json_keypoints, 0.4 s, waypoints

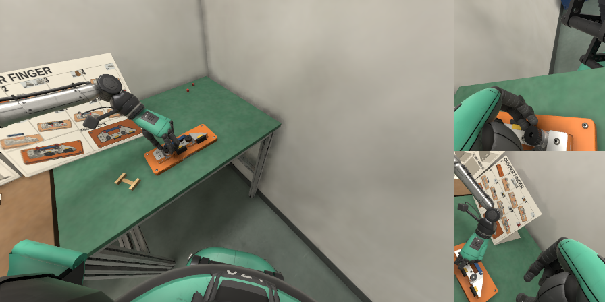R 498 123 427, 0 0 -100, 26 97 0, 8, tips 15 31 125, 15 63 125, 6 43 74, -10 40 66, -21 39 59. L 417 286 57, -1 1 -100, 7 100 1, 28, tips 15 -26 124, 24 -68 125, 7 -69 125, -10 -41 60, -22 -40 54. Base. Camera 127 14 453, 61 12 -78, 17 -99 -2
{"right": {"points": [498.2, 123.0, 546.6, 494.5, 109.6, 426.6, 501.6, 136.2, 426.5], "thumb": [14.7, 30.8, 124.5], "index": [15.4, 63.2, 125.5], "middle": [6.5, 43.5, 74.1], "ring": [-10.1, 40.4, 66.1], "little": [-21.4, 38.8, 59.3]}, "left": {"points": [418.1, 284.4, 176.7, 419.1, 309.7, 57.0, 415.5, 262.3, 56.4], "thumb": [14.7, -25.7, 124.1], "index": [24.0, -68.0, 124.8], "middle": [6.6, -68.5, 125.0], "ring": [-10.1, -41.2, 59.6], "little": [-22.2, -40.5, 53.8]}, "base": [0.0, 0.0, 0.000]}

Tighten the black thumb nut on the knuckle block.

{"right": {"points": [498.3, 122.7, 546.6, 494.7, 109.6, 426.6, 501.7, 135.8, 426.6], "thumb": [14.6, 30.8, 124.5], "index": [15.3, 63.1, 125.4], "middle": [6.4, 43.4, 74.1], "ring": [-10.2, 40.6, 65.4], "little": [-21.2, 38.8, 59.3]}, "left": {"points": [417.1, 284.1, 177.0, 399.5, 303.0, 57.2, 433.0, 266.9, 56.8], "thumb": [14.8, -25.5, 124.1], "index": [24.0, -68.2, 124.8], "middle": [6.6, -68.9, 125.0], "ring": [-10.1, -41.1, 63.8], "little": [-21.6, -39.7, 58.4]}}
